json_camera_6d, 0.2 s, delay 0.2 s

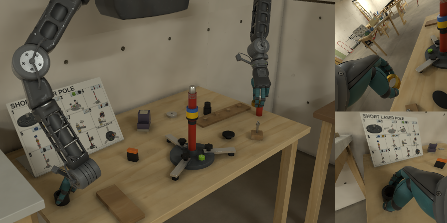R -361 283 1236, -52 77 36, -1 -43 90, 54, tips 15 12 125, 23 80 125, 6 80 125, -10 40 66. L 367 -41 1482, 3 91 42, -2 -42 91, 42, tips 16 -17 124, 24 -73 125, 6 -74 125, -10 -43 56. Base. Camera 805, -2 -91 -42
{"right": {"position": [-0.361, 0.283, 1.236], "rotation": [-0.851, -0.471, -0.231, -0.008, -0.427, 0.904], "gripper": 0.054, "thumb": [0.015, 0.012, 0.125], "index": [0.023, 0.080, 0.125], "middle": [0.006, 0.080, 0.125], "ring": [-0.010, 0.040, 0.066]}, "left": {"position": [0.367, -0.041, 1.482], "rotation": [-0.999, 0.033, -0.008, -0.021, -0.424, 0.906], "gripper": 0.042, "thumb": [0.016, -0.017, 0.124], "index": [0.024, -0.073, 0.125], "middle": [0.006, -0.074, 0.125], "ring": [-0.010, -0.043, 0.056]}, "base": [0.000, 0.000, 0.000]}

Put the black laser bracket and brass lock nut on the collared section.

{"right": {"position": [-0.361, 0.283, 1.235], "rotation": [-0.851, -0.471, -0.230, -0.008, -0.427, 0.904], "gripper": 0.031, "thumb": [0.015, 0.019, 0.124], "index": [0.023, 0.073, 0.125], "middle": [0.006, 0.074, 0.125], "ring": [-0.010, 0.040, 0.065]}, "left": {"position": [0.367, -0.041, 1.482], "rotation": [-0.999, 0.033, -0.008, -0.021, -0.424, 0.906], "gripper": 0.027, "thumb": [0.017, -0.038, 0.120], "index": [0.023, -0.063, 0.123], "middle": [0.006, -0.064, 0.122], "ring": [-0.010, -0.043, 0.056]}, "base": [0.000, 0.000, 0.000]}
